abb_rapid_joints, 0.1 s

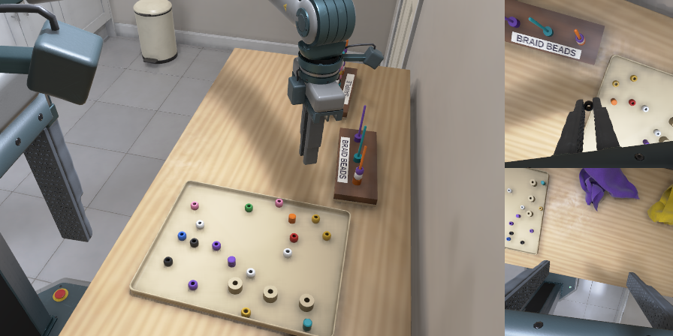R joints 120 57 -89 115 -64 106 -118, 479 -312 369, 0 0 -100, 0 -100 0, 128. L joints 90 33 -90 91 -90 90 -100, 657 180 122, -1 0 -100, 38 -92 0, 14. Torso joints 754. Base. Camera 669 -450 655, -13 72 -68, 98 18 0
T_ROB_R: MoveAbsJ [120.1,56.6,-89.3,114.6,-63.5,106.0,-118.1], vmax, fine, tool0;
T_ROB_R: g_MoveTo 128.0;
T_ROB_L: MoveAbsJ [89.6,33.3,-90.3,90.8,-90.0,89.6,-99.9], vmax, fine, tool0;
T_ROB_L: g_MoveTo 14.5;
Set_torso [754.5];
Set_base [0.0,0.0,0.0];

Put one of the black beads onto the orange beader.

T_ROB_R: MoveAbsJ [120.1,56.7,-89.3,114.7,-63.6,105.9,-118.1], vmax, fine, tool0;
T_ROB_L: MoveAbsJ [91.0,30.7,-89.4,78.8,-89.7,91.3,-109.2], vmax, fine, tool0;
T_ROB_L: g_MoveTo 0.0;
Set_torso [756.2];
Set_base [-0.1,0.0,0.0];
